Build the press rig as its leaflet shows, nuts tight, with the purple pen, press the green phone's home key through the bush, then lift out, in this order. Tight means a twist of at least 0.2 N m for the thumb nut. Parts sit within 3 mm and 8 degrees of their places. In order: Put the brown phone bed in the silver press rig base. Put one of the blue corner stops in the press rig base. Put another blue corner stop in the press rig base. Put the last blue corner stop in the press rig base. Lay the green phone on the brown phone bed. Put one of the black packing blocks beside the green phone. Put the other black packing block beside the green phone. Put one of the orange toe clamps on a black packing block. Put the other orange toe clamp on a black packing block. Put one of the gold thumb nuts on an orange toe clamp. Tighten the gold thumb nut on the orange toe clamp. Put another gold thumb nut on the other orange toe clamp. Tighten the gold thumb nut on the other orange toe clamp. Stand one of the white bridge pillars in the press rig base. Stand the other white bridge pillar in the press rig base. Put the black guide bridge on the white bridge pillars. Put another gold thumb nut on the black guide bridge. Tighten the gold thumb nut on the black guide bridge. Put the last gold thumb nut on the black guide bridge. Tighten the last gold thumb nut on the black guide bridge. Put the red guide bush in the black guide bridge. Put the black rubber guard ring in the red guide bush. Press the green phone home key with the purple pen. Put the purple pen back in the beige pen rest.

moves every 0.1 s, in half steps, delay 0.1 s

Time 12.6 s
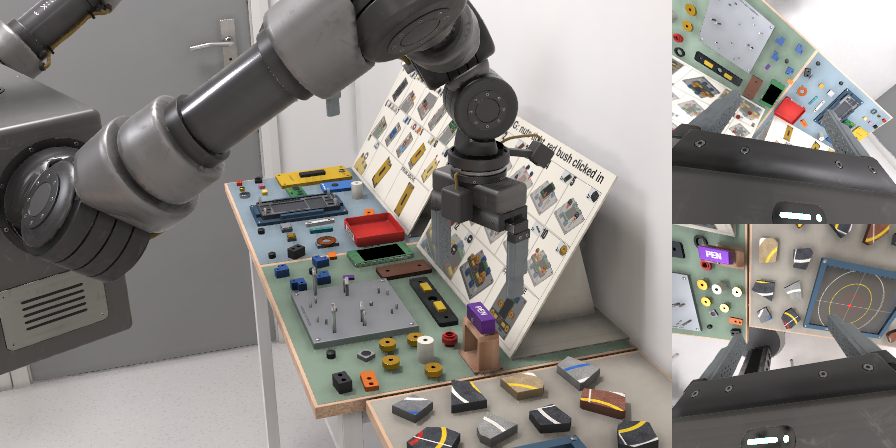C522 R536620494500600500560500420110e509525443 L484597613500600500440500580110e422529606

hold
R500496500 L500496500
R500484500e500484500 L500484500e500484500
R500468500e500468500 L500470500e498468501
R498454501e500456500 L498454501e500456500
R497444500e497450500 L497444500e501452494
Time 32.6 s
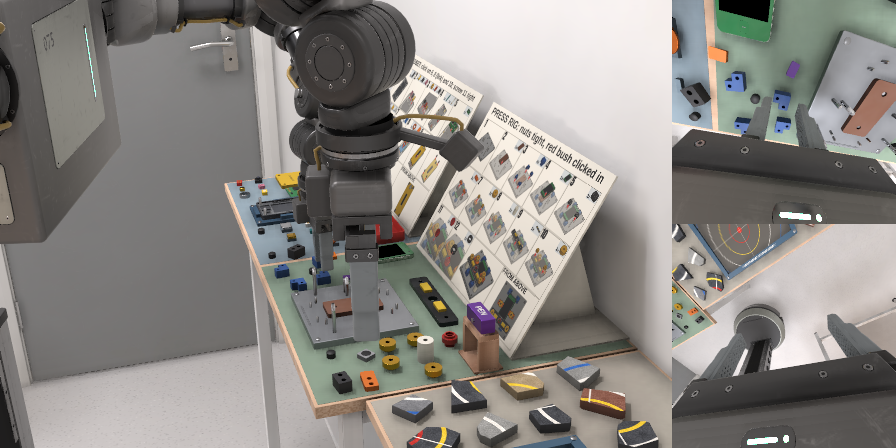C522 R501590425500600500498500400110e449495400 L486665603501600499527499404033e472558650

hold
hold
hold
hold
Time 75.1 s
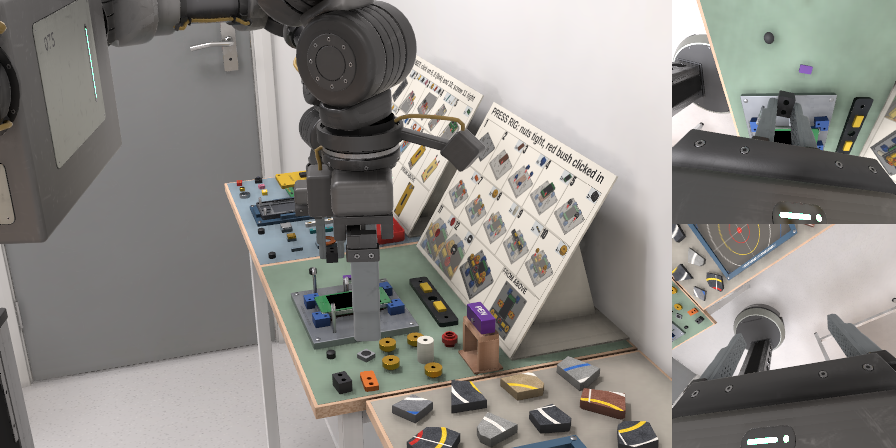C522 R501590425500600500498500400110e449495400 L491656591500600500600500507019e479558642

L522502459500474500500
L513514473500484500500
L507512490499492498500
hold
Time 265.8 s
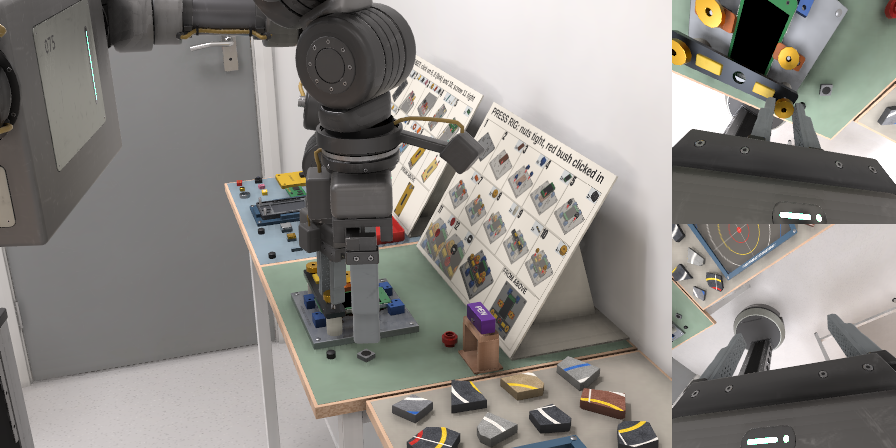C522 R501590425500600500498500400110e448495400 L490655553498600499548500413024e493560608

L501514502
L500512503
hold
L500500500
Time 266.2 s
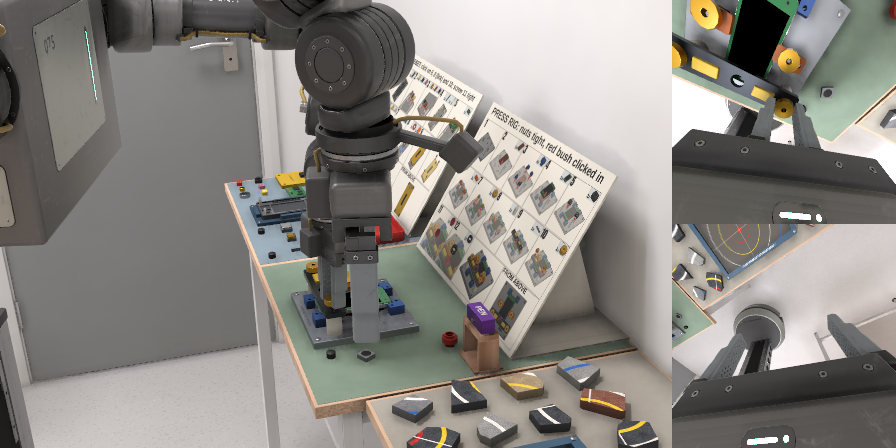C522 R501590425500600500498500400110e448495400 L490657553498600499549500413024e493561608

hold
hold
hold
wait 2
L499500498497540500500
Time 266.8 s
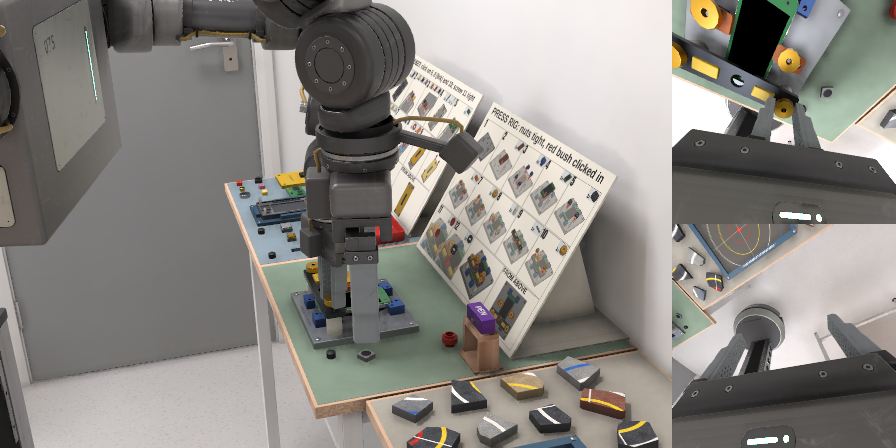C522 R501590425500600500498500400110e448495400 L490657553498600499549500413024e493561608

L500502497496582498500
L500502497496606498500
L502502499496608498500
L502502499494608499500e503480493
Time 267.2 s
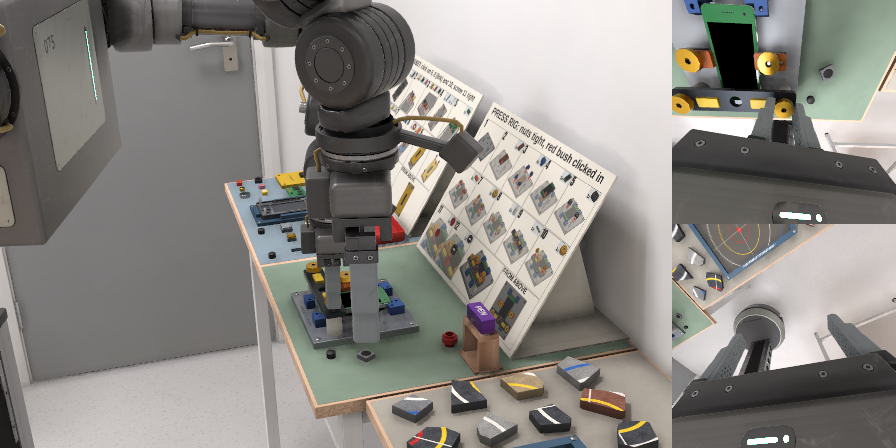C522 R501590425500600500498500400110e448495400 L490657553498600499495499400024e493560607

L502502499494608499500
L502502499494608499500
L502502499496606498500
L502502499496608498500
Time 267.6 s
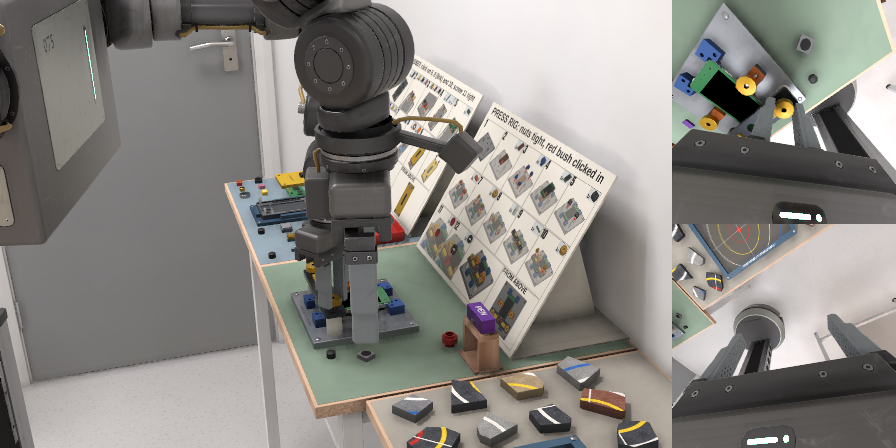C522 R501590425500600500498500400110e449495400 L490657553498600499422497437024e494555605

L502502499496608498500
L502502499496608498500e502480489
L502502499496608498500
L502502499496608498500
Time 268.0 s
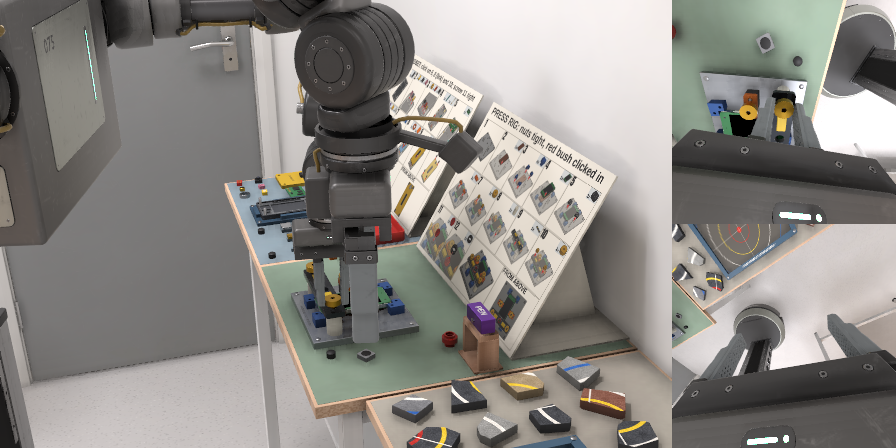C522 R501590425500600500498500400110e448495400 L490657553498600498400498499024e494553604

L502502499496606498500
L502502499496608498500e501494494
L502502499496608498500e500502500
L502502499498606497500
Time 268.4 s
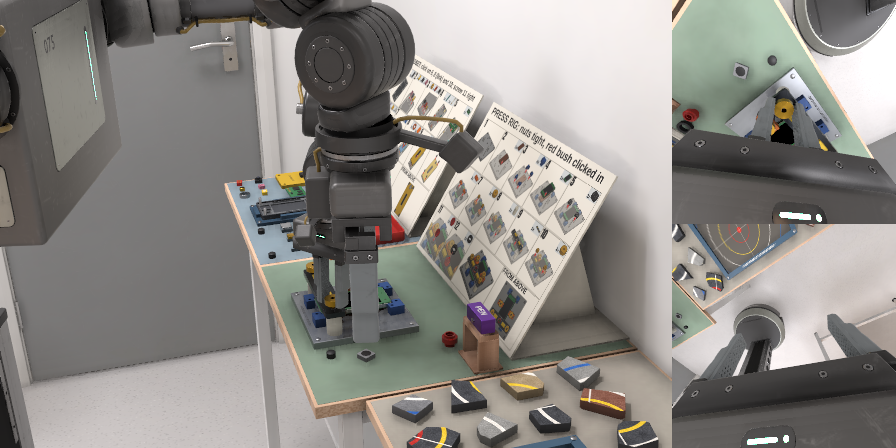C522 R501590425500600500498500400110e449495400 L490657553497600499433499574024e495550602

L502502499496602498500
L502502499496566498500
hold
hold
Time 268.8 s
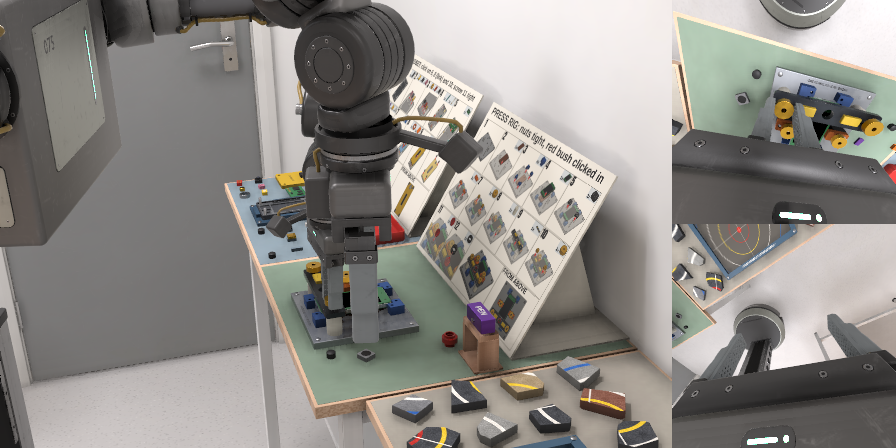C522 R501590425500600500498500400110e448495400 L490657553497600499475500597024e495548601

hold
L500500500500500500500
hold
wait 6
L500500500500500500514
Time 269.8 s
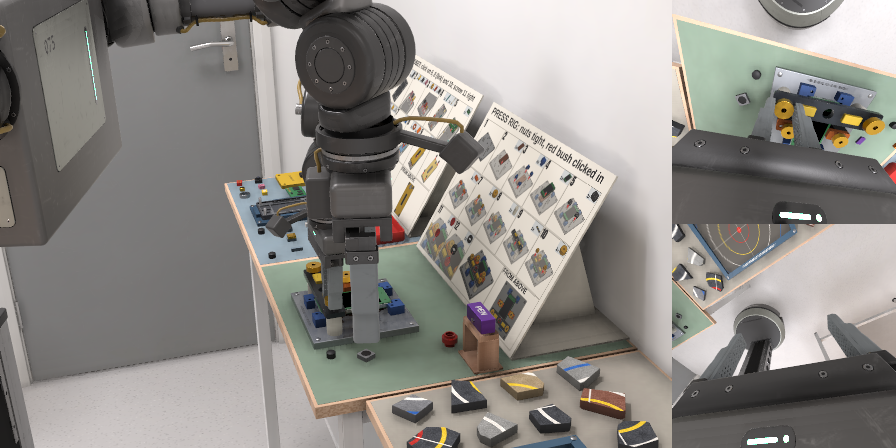C522 R501590425500600500498500400110e448495400 L490657553497600499475500597024e495548601

L500500500500500500509
hold
hold
hold
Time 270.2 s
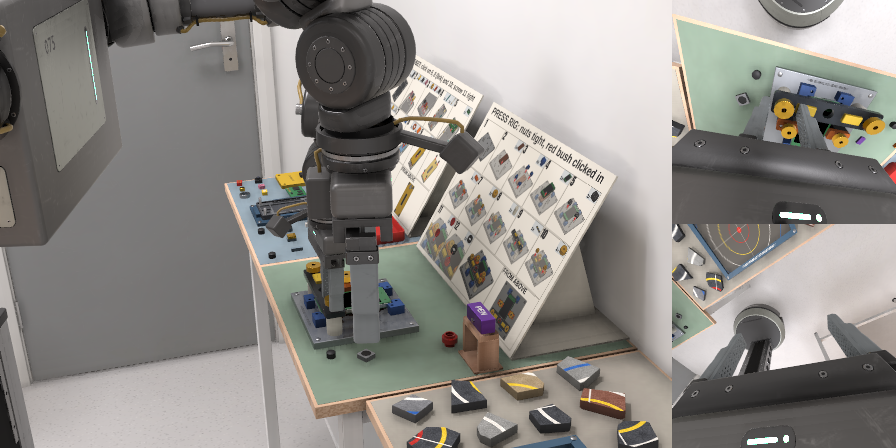C522 R501590425500600500498500400110e448495400 L490657553497600499475500597033e495548601

hold
L500500500500490500500
L500500500500450500500
L502500499501410502500
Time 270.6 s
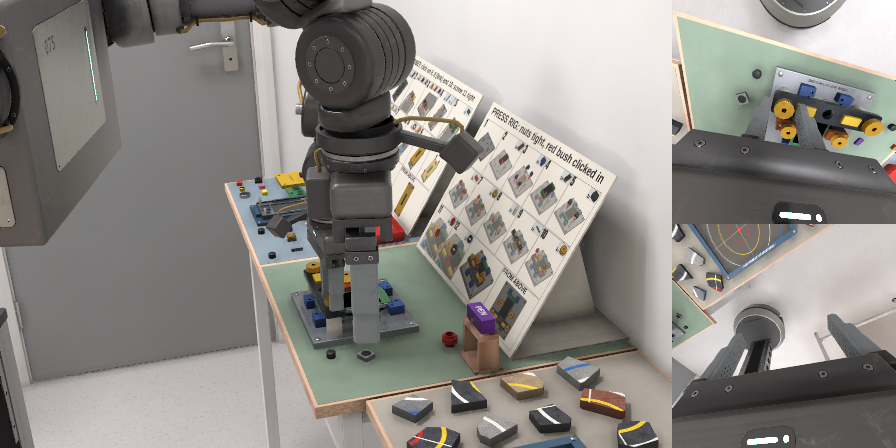C522 R501590425500600500498500400110e448495400 L490657553497600499470500595033e495548601

L501500502501388502500
L503500500503386500500
L500500500504384502500
L499500498504384502500e499512506
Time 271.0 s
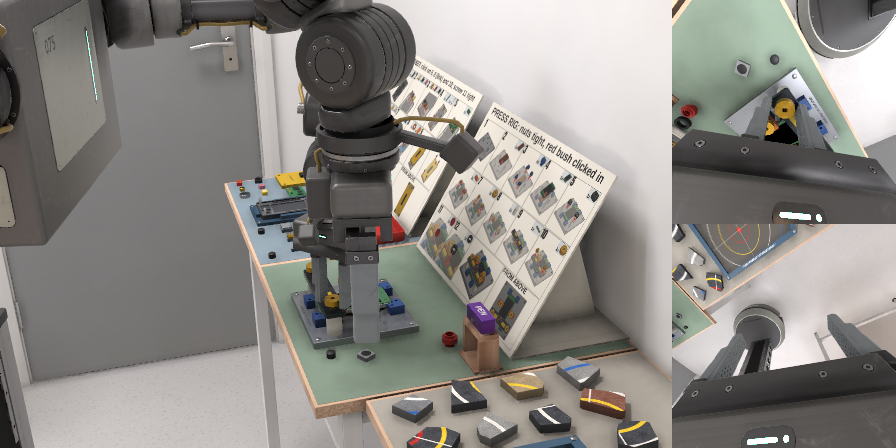C522 R501590425500600500498500400110e448495400 L490657553497600498408498539033e494554605

L500500500504386502500
L500500500503384500500
L500500500501386502500
L498500501501384502500
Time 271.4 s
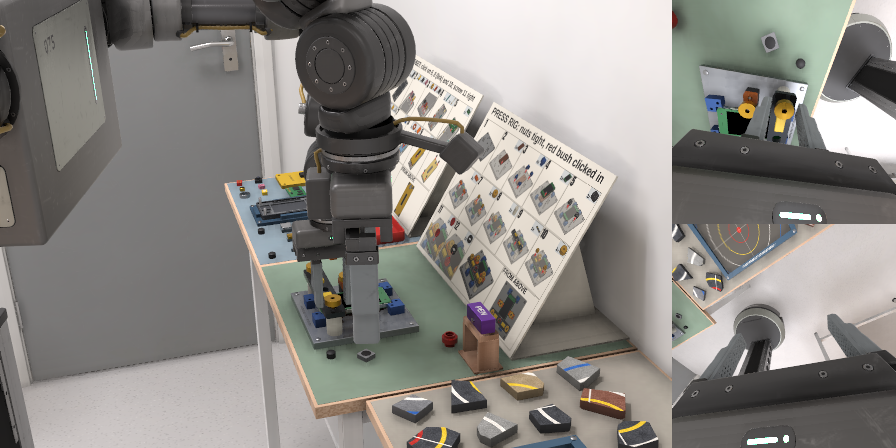C522 R501590425500600500498500400110e448495400 L490657553498600498405497470033e494556606

L498500501504386502500
L500498500504384502500e498514501
L500498500504386502500
L500500500504386502500
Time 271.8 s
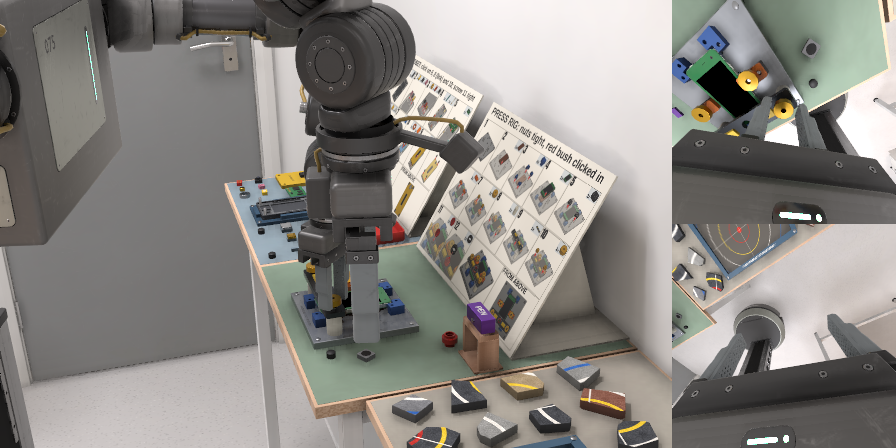C522 R501590425500600500498500400110e448495400 L490657553498600498455497410033e493560608

L500500500503386500500
L498502501503386500500
L498500501501386502500e498506501
L500500500502386503500e502490496
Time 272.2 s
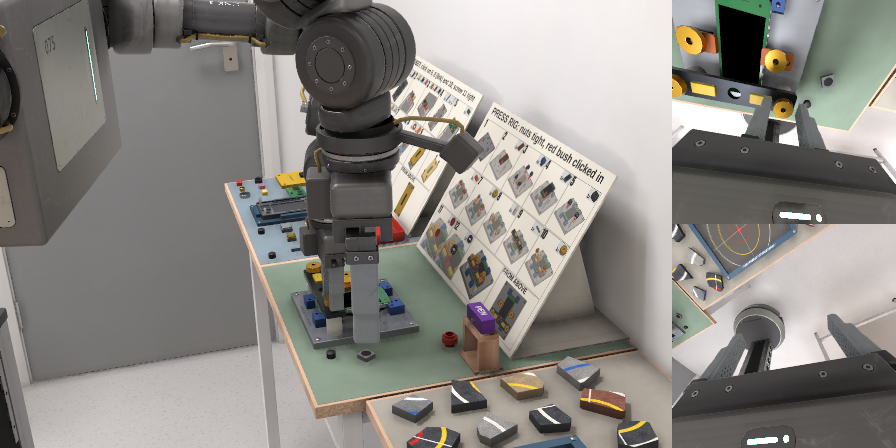C522 R501590425500600500498500400110e448495400 L490657553498600498533499406033e492564609

L500500500502384503500
L500500500504384502500e498508501
L500500500504386502500e502494499
L500498500504384502500e504486495
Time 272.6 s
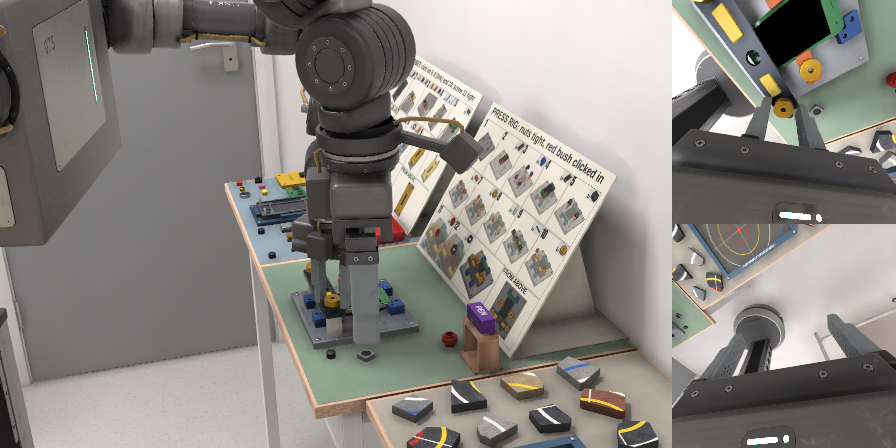C522 R501590425500600500498500400110e448495400 L490657553498600498595502469033e492563609

L500500500504386502500
L500498500503386500500
L500500500501384502500e500496503
L498498501501394502500
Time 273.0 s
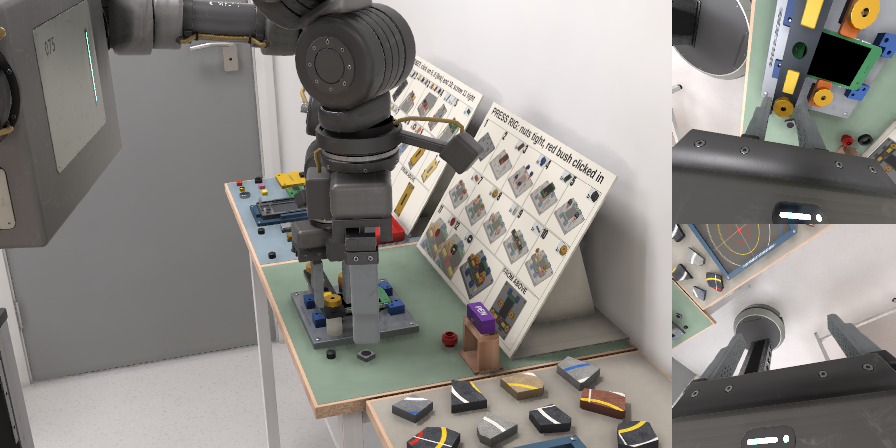C522 R501590425500600500498500400110e448495401 L490657553498600499593502537033e492564609

L500500500501434502500
L497500500501476502500
L500500500500496500500
L500500500500500500467
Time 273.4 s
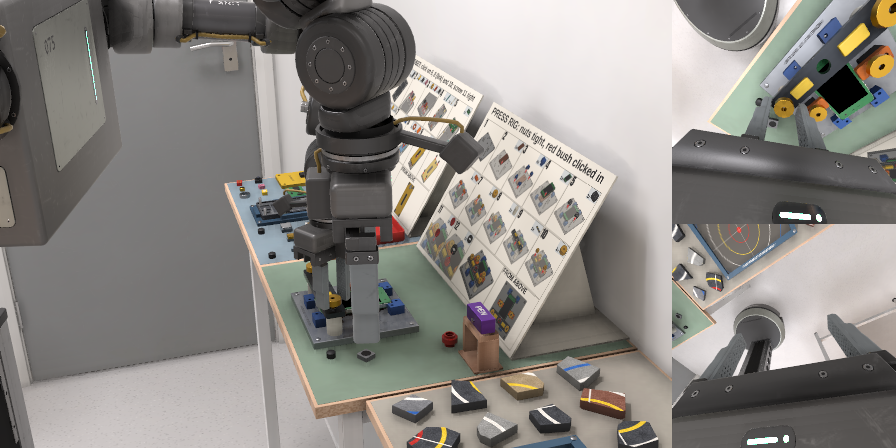C522 R501590425500600500498500400110e448495400 L490657553497600498571503570033e492563609

L500500500
hold
hold
L500498500500510500500
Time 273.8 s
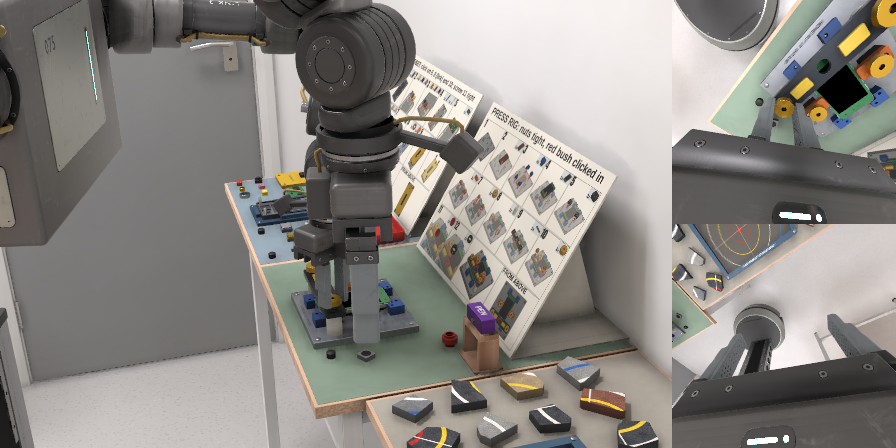C522 R501590425500600500498500400110e448495400 L490657553497600498571503570024e492563609

L500500500499550498500e503488493
L500500500499590498500
L500500500496612498500
L500500500496616498500e504478495
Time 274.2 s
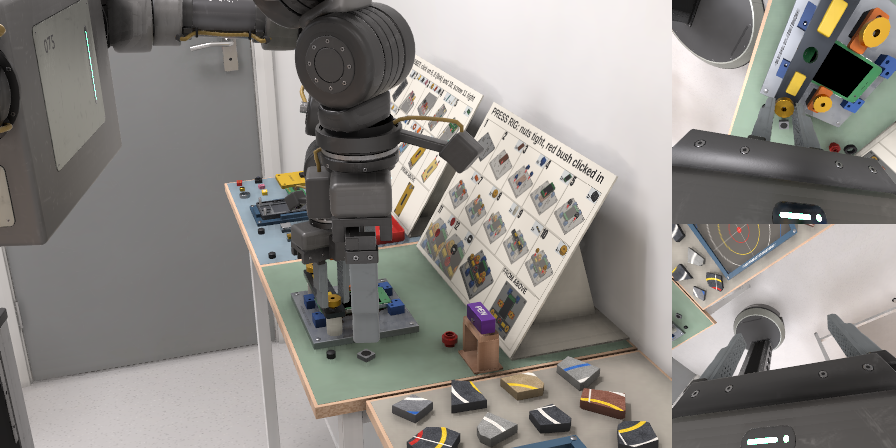C522 R501590425500600500498500400110e448495400 L490657553497600499594503535024e493561608

L500500500496616498500
L501500502498618497500
L501500502498618497500
L503500500498618497500e503478490
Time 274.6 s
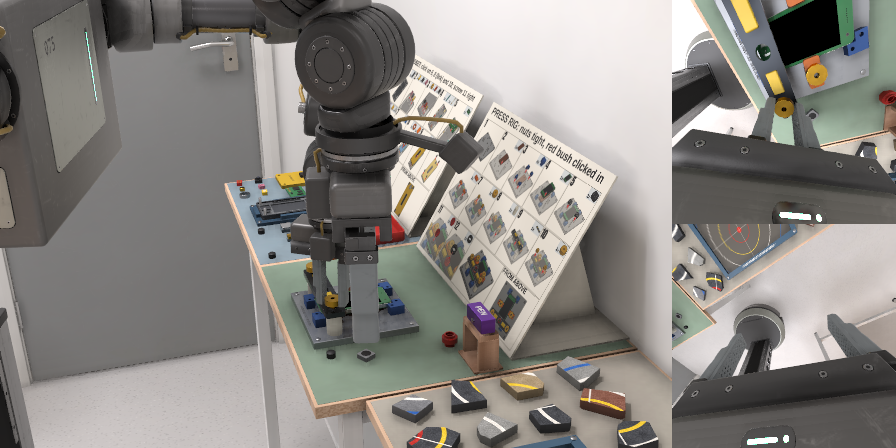C522 R501590425500600500498500400110e448495401 L490657553498600498590501456024e493558607

L503500500498616497500
L502500499496616498500
L503498498496616498500e502478486
L503498498496616498500
